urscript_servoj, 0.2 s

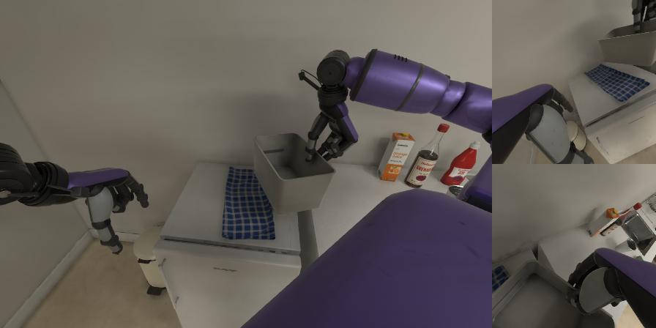R joints 90 90 -78 115 86 -108 134, 527 -711 253, 14 40 -90, -33 -84 -43, 0, tips 27 72 215, 41 98 218, 11 98 218, -18 75 98, -39 73 89. L joints 86 27 -84 108 -113 60 -133, 674 -64 206, -11 -13 -98, -74 67 -1, 96, tips 26 2 218, 26 -165 220, 11 -76 130, -17 -71 115, -37 -68 104. Torso joints 521. Head -38 34. Camera 113 -55 726, 65 -51 -57, -61 -79 1
servoj([1.5791, 1.5717, -1.3671, 2.0028, 1.5053, -1.8817, 2.3460]) # right
rq_move(255) # right
set_thumb([0.027, 0.072, 0.215]) # right
set_index([0.041, 0.098, 0.218]) # right
set_middle([0.011, 0.098, 0.218]) # right
set_ring([-0.018, 0.075, 0.098]) # right
set_little([-0.039, 0.073, 0.089]) # right
servoj([1.5021, 0.4645, -1.4709, 1.8908, -1.9705, 1.0547, -2.3212]) # left
rq_move(109) # left
set_thumb([0.026, 0.002, 0.218]) # left
set_index([0.026, -0.165, 0.220]) # left
set_middle([0.011, -0.076, 0.130]) # left
set_ring([-0.017, -0.071, 0.115]) # left
set_little([-0.037, -0.068, 0.104]) # left
set_torso([0.521])
set_head([-0.6614, 0.5930])

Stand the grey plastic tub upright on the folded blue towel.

servoj([1.5663, 1.5115, -1.3620, 1.9837, 1.5218, -1.8757, 2.4539]) # right
set_thumb([0.029, 0.093, 0.207]) # right
set_index([0.039, 0.085, 0.213]) # right
set_middle([0.010, 0.087, 0.213]) # right
set_little([-0.038, 0.073, 0.089]) # right
servoj([1.5022, 0.4645, -1.4706, 1.8900, -1.9680, 1.0546, -2.3231]) # left
set_middle([0.010, -0.076, 0.131]) # left
set_ring([-0.017, -0.071, 0.116]) # left
set_head([-0.6611, 0.5900])
